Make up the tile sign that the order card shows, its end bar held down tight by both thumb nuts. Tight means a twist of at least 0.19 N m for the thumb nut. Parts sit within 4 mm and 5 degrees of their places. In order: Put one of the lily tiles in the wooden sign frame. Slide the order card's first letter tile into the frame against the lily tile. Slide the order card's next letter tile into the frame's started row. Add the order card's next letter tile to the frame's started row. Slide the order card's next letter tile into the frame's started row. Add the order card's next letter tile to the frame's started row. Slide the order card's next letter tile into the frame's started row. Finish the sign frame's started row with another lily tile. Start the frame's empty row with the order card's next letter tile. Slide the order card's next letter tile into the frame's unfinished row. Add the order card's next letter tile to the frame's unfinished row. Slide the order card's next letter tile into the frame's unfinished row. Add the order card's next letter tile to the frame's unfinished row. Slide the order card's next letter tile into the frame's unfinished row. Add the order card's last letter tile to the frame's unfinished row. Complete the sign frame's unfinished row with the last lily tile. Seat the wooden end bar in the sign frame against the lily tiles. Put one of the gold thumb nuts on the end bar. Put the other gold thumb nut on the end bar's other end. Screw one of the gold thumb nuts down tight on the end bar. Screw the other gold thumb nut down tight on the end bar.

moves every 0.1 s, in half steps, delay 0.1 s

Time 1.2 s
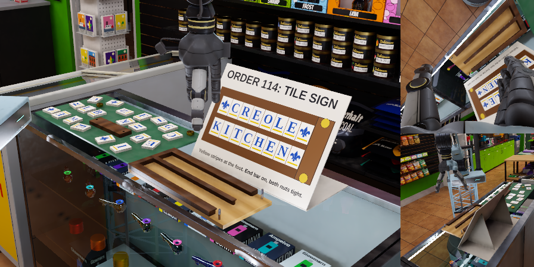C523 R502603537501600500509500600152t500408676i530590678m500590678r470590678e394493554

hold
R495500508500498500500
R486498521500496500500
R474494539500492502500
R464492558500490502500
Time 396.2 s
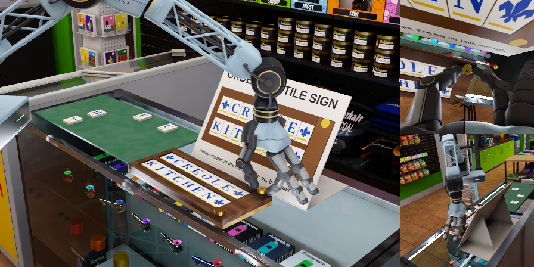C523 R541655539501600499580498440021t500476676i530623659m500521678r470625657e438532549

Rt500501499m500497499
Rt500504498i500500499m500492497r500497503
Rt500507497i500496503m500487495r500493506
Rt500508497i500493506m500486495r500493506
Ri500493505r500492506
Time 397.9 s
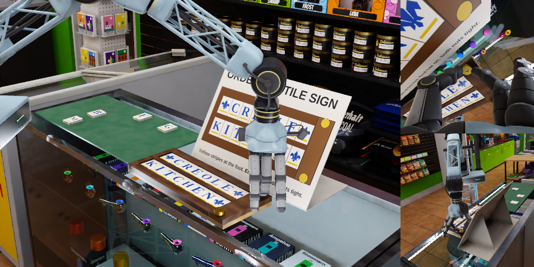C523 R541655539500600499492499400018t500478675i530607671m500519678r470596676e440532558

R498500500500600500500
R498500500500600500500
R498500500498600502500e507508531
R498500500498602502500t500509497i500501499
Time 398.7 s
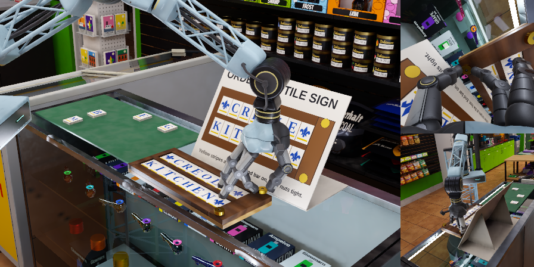C523 R541655540499600501401499490018t500477676i530605672m500518678r470595676e443535572

R498494498498468500500t500499500
R500492498500426500500m500501500
R500494498500404500500t500499500m500501500
R500496500500400500500t500498500m500503500
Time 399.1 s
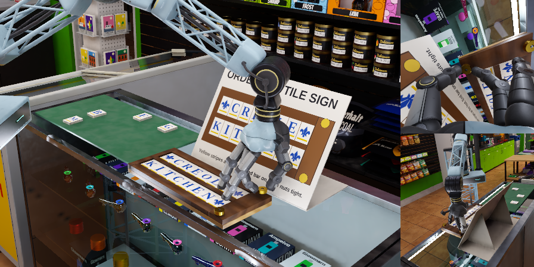C523 R541654539499600500407499463021t500475676i530604672m500519678r470595676e442534571

R500500502500400500500t500497500m500503500
R500500500502400500500i500504498m500504500r500506497
R500500498502400500500t500499500i500512492r500517491
R500500500500400500500i500511492r500517491
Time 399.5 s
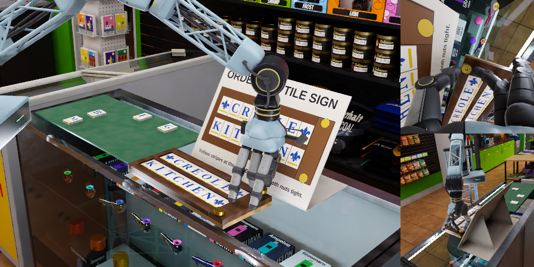C523 R541654539499600499453498411027t500473676i530607671m500523678r470598675e441533565

R500500502500400500500i500508494m500501500r500516490e490494459
R500500500500400500500i500505496r500513490
R500500498502400500500i500506495m500501500r500510492
R500500500502400500500r500508493
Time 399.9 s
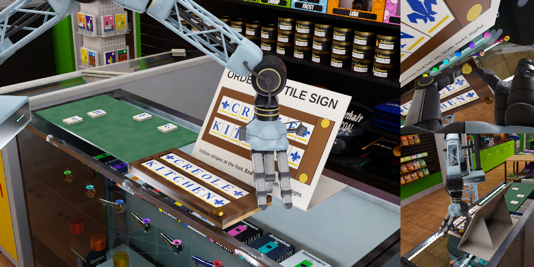C523 R541654539500600498522498403028t500473676i530615666m500524678r470618663e439532557

R500504502502400500500i500505496
R500506500502408500500i500505496
R500506500500442500500i500505496
Rt500502500i500507494m500498500r500501499
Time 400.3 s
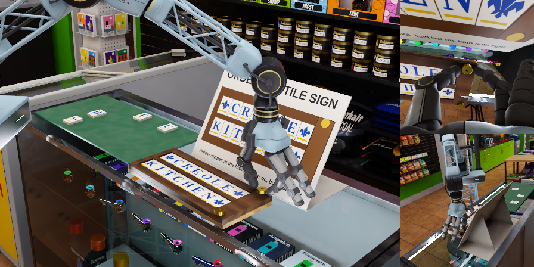C523 R541655539501600499578499437029t500473676i530619662m500525678r470624657e438532550

R500502502t500505500m500495500
hold
Rt500505500m500495500
Rt500505500m500495500
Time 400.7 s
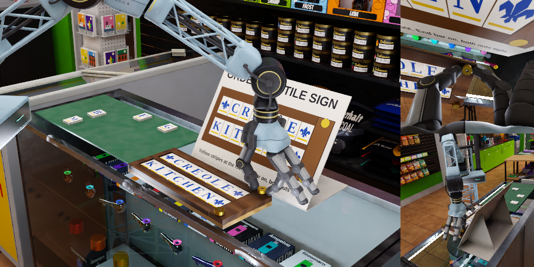C523 R541655539501600499580498440022t500476676i530625657m500521678r470625657e438532549

Rt500502499m500497499
Rt500504498i500498502m500492497r500496504
Rt500507497i500493506m500488495r500493506
Rt500508497i500490508m500487495r500493506
Rt500509497i500491507r500492506
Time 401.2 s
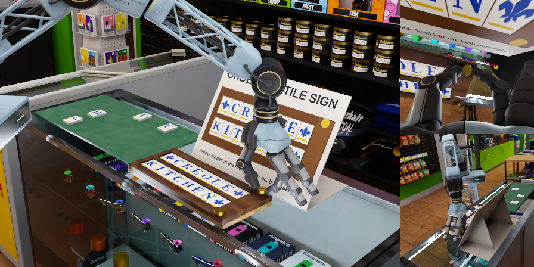C523 R541656539501600499580498440018t500478676i530619662m500520678r470619662e438532549

Ri500492506r500492506
Ri500492505r500492506
Ri500492505r500492505
Ri500492505r500492505
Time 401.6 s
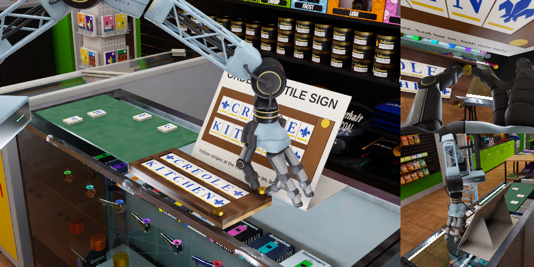C523 R541656540501600499580498440018t500478675i530610669m500520678r470611668e438532549

R500498500500524500500i500492505r500492505
R500498498500562500500i500492504r500492505
R500498498500590500500
R498498500500600500500
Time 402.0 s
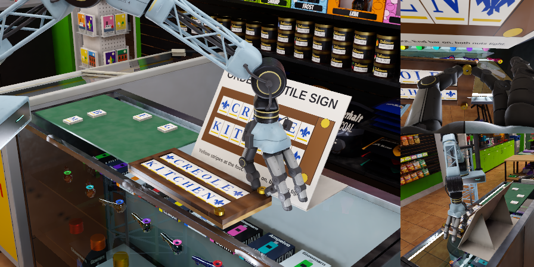C523 R541656539501600499561499420018t500478675i530600674m500519678r470601674e438532551

R498498498500602500500i500496502e507500533
R498498500498602500500
R498498500498600500500
R498498500498600500500
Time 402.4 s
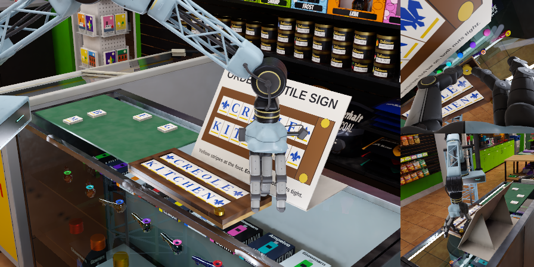C523 R541656540500600499494499400018t500478676i530596676m500519678r470599675e440532558

R498500498500600500500
R498500498500600500500
R498498500500600500500
R498498500498600502500
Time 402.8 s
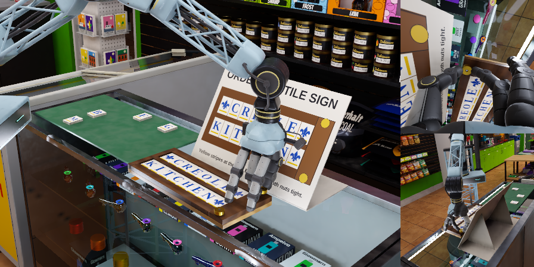C523 R541656540499600500430499428018t500478676i530595676m500519677r470599675e442533566

R498498500498600502500e507510529
R498498500500598500500t500507498m500490497
R498498498500568500500t500503499m500496499
R498496500t500500499m500501500
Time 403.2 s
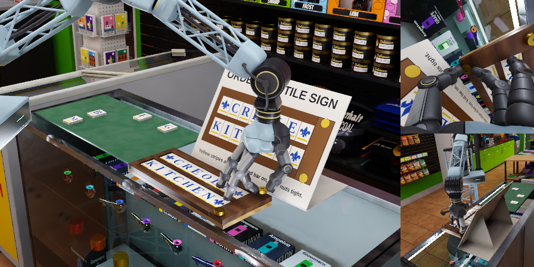C523 R541655540499600501401499489018t500477676i530595676m500519678r470599675e443535572

R500494500500474500500t500500499
R498492498500430500500t500499500m500501500
R498494498500404500500m500501500
R500498500500398500500t500498500m500503500
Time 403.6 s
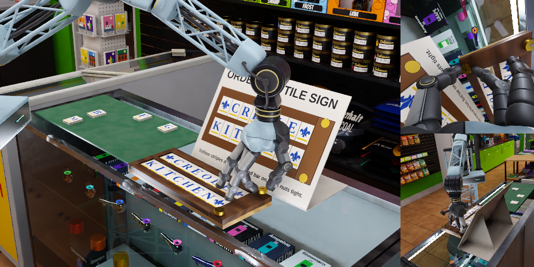C523 R541654539499600500406499465021t500476676i530595676m500520678r470599675e443535571

R500500502500400500500t500497500m500503500
R500500500500400500500
R500500500500400500500i500514492m500502500r500512492
R500500500502400500500i500517491m500502500r500515491
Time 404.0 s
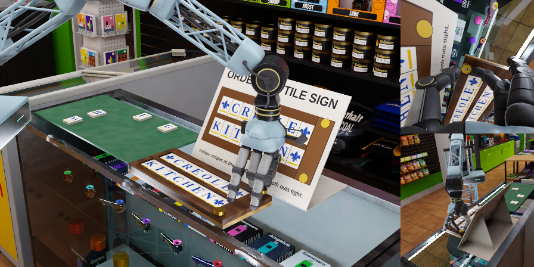C523 R541654539499600498452498412026t500473676i530595676m500523678r470600675e441533565

R500500500502400500500i500517490r500516490
R500500500502400500500i500516489r500514490
R502500500500400500500i500512491m500501500r500507494e491496457
R500500502500400500500i500509492r500505496
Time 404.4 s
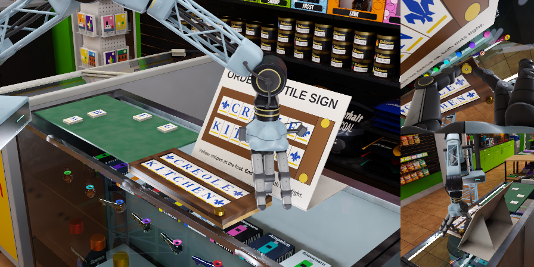C523 R541654539500600498521498402028t500473676i530618663m500524678r470618663e439532558

R500504500502400500500i500505496r500505496
R500506500502406500500i500504497
R500506500502438500500i500503497r500504496
Rt500502500i500503497m500499500
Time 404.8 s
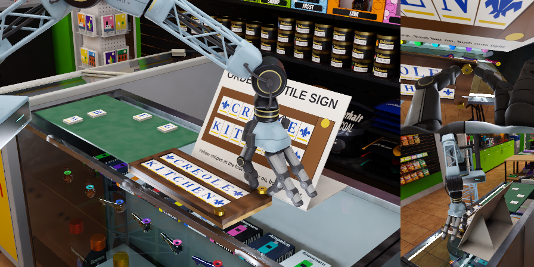C523 R541655539501600499577498437029t500473676i530623659m500525678r470623659e438532550

R500502500t500505500m500496500
Ri500501499
Rt500505500m500496500
Rt500502500m500496500
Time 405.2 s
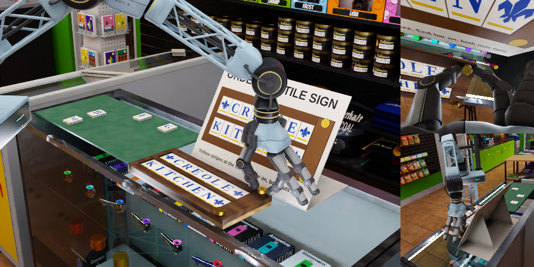C523 R541655539501600499580499440021t500477676i530625657m500521678r470624657e438533548

Rt500499500m500496500
Rt500502499m500498499
Rt500506498i500496504m500493497r500496503
Rt500510497i500493506m500489496r500493506
Rt500510497i500493506m500488496r500492506
Ri500492506r500492506
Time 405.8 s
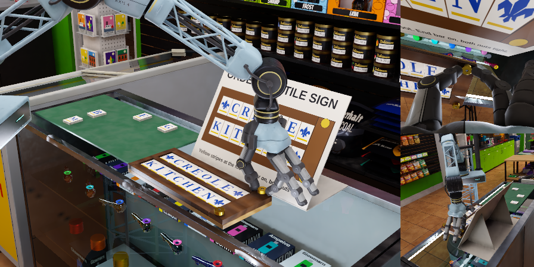C523 R541656539501600499580499440019t500477676i530622660m500520678r470621660e438533548

Ri500492506m500488496r500492506
Ri500492506r500492505
Ri500492505r500492505
Ri500492505r500492505
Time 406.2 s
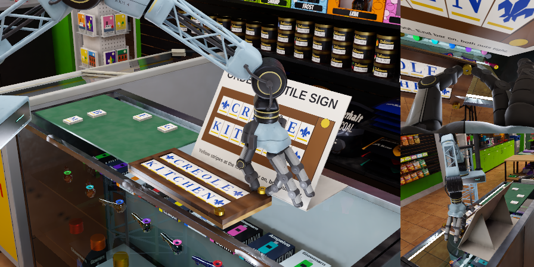C523 R541656539501600499580499440018t500478676i530612667m500519678r470611667e438533548

Ri500492505r500492505
R500500500500520498500i500492505r500492504
R498500500498558498500i500494503r500492504
R498500500498588500500i500497501r500493503
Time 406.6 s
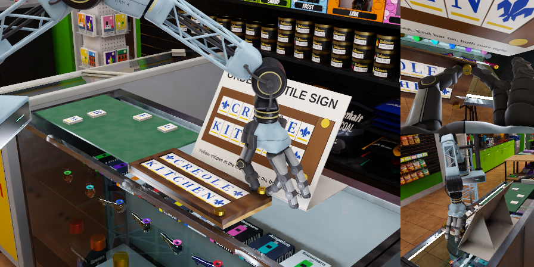C523 R541656539502600499574498432018t500478676i530601674m500519678r470600673e438532550

R498500500500600500500
R498500500500602500500i500497501
R498498500500602500500
R500500500498600500500i500496502e508506533
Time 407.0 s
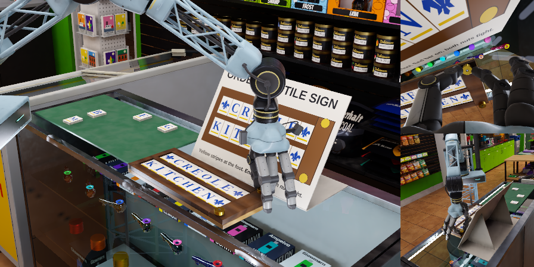C523 R541656540501600499522499402018t500478676i530599675m500519678r470595676e439532557

R498500500498600500500
R498500498500600500500
R498500500500600500500
R498500500500600500500
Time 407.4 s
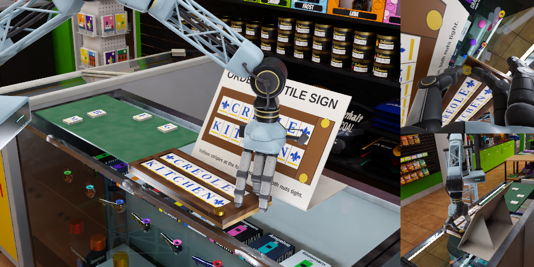C523 R541656540500600499453499412018t500478676i530595676m500519678r470595676e441533564

R498500500500600502500
R498500500500600502500
R498500500500600500500t500508497m500490496
R498498500498572500500t500504499m500495499
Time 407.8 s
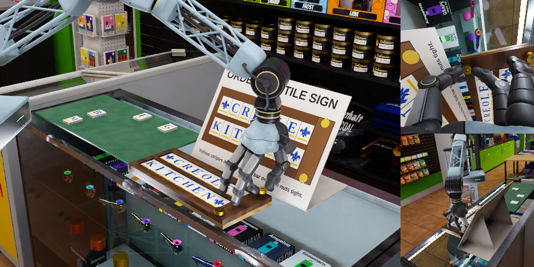C523 R541656540499600500407499463018t500478676i530595676m500519678r470595676e443535571

R498496500t500499500m500501500
R498496500500478502500
R498494500500434500500m500501500
R498494498500408500500t500500499m500501500
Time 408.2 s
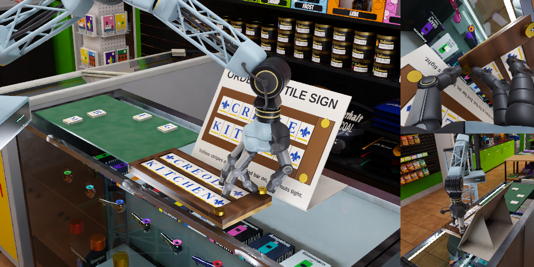C523 R541655540499600500401499489021t500476676i530595676m500520678r470595676e443535574

R500496500500400500500t500499500i500502499m500503500r500502499
R500498500500398500500t500497500m500504500
R500500500500398500500t500497500e490490459
R500500500500400500500t500498500i500515492r500513493
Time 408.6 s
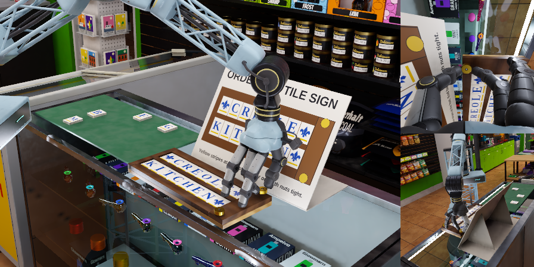C523 R541654540499600498436498423025t500474676i530596676m500523678r470596675e441533566

R500500500502400500500i500519489m500502500r500516491
R500500500502400500500i500521486r500521488
R500498500500400500500i500514490r500513492
R500498500500400500500i500510492r500511492
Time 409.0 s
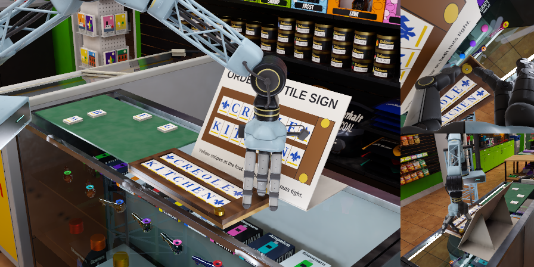C523 R541655539500600498493498400029t500473676i530614666m500525678r470613666e440532560

R500500502500400500500i500506495r500505495
R500504500502400500500r500505496
R500506500502404500500i500503497r500505496
R500506500500436500500r500503497
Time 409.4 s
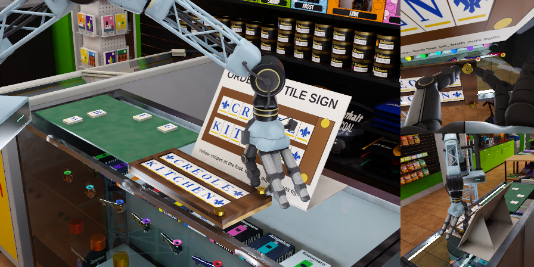C523 R541655540501600498559498419029t500473676i530622659m500525678r470620661e438531553

R500504500500472500500t500502500i500502498m500499500r500503497
Rt500506500m500496500
Rm500495500
Rt500506500
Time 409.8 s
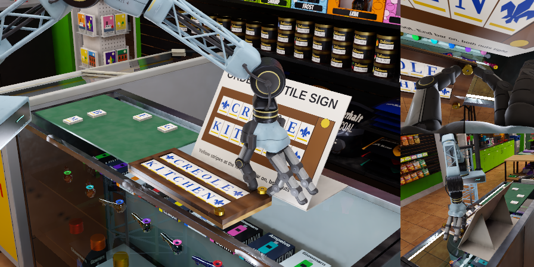C523 R541656540502600499580498440026t500474676i530622659m500524678r470624658e438532549

R500500500t500506500m500495500
Rt500503499i500502498m500496499
Rt500505498i500499500m500491497r500495504
Rt500508496i500495504m500487495r500493506
Ri500493506r500492506
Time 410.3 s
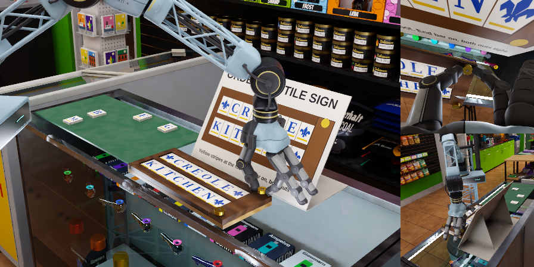C523 R541656540502600499580498440019t500478676i530621661m500521678r470623658e438532549

Rt500510496i500494505m500486495r500492506
Ri500495503r500492506
Ri500496503r500492505
Rt500509497i500498501r500492505
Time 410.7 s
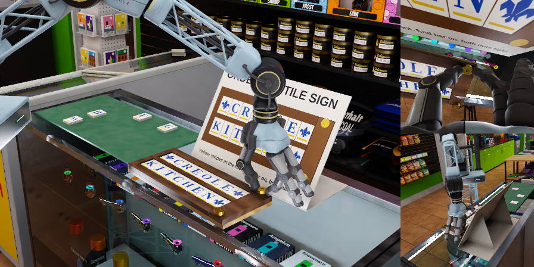C523 R541656540502600499580498440018t500479676i530611669m500520678r470613666e438532549

Ri500501499r500492505
R500500500500518500500r500492505
R500500500500554500500i500497502r500492505e504500515
R500498500500586500500i500495503r500492504
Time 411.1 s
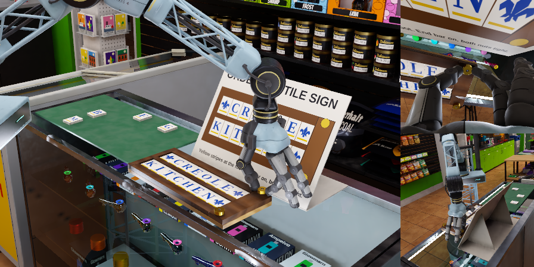C523 R541656540502600499577498437018t500479676i530608670m500520678r470604672e438532550

R500498498500600500500
R500500498498602500500
R500500498498600500500
R498500498498600500500i500498501r500498501
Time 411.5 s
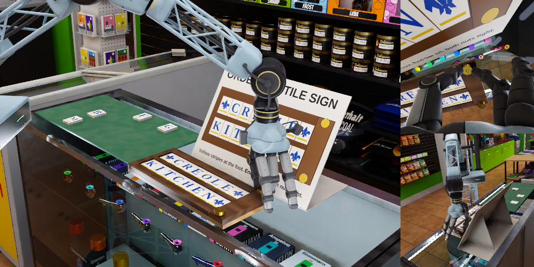C523 R541656540501600499524498403018t500479676i530603673m500520678r470596676e439532557

R498500500500600500500
R498500500500600500500
R498500498500600500500e507506531
R498500500498600500500i500498501m500488496
